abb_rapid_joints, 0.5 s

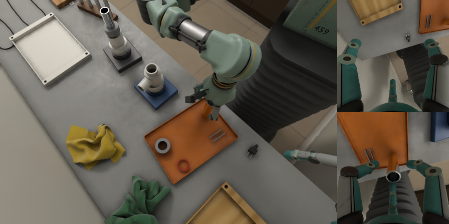R joints 82 44 -78 125 -134 123 8, 401 -183 971, 0 0 -100, -86 -50 0, 70, tips 0 -43 146, 37 22 147, -37 22 146. L joints 110 27 -90 98 -111 118 -58, 477 105 1121, 0 0 -100, 0 -100 0, 142, tips 0 82 147, 71 -41 147, -71 -41 147. Torso joints 379. Base. Camera 657 -151 1511, -26 -22 -94, -59 81 -3
T_ROB_R: MoveAbsJ [81.5,43.8,-77.6,125.3,-134.0,122.7,8.0], vmax, fine, tool0;
T_ROB_R: g_MoveTo 69.7;
T_ROB_R: Set_thumb [0.0,-42.9,146.2];
T_ROB_R: Set_index [36.8,21.6,146.6];
T_ROB_R: Set_middle [-37.2,21.5,146.4];
T_ROB_L: MoveAbsJ [110.2,27.4,-90.4,98.1,-111.2,118.5,-58.3], vmax, fine, tool0;
T_ROB_L: g_MoveTo 142.1;
T_ROB_L: Set_thumb [0.0,82.0,146.6];
T_ROB_L: Set_index [71.1,-41.0,146.5];
T_ROB_L: Set_middle [-71.1,-41.0,146.5];
Set_torso [379.1];
Set_base [0.0,0.0,0.0];

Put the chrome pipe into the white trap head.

T_ROB_R: MoveAbsJ [78.5,44.2,-78.9,125.4,-136.4,120.0,8.9], vmax, fine, tool0;
T_ROB_R: g_MoveTo 70.1;
T_ROB_R: Set_thumb [0.0,-43.1,146.2];
T_ROB_R: Set_index [36.9,21.7,146.5];
T_ROB_R: Set_middle [-37.7,22.3,146.2];
Set_base [0.1,0.1,0.0];
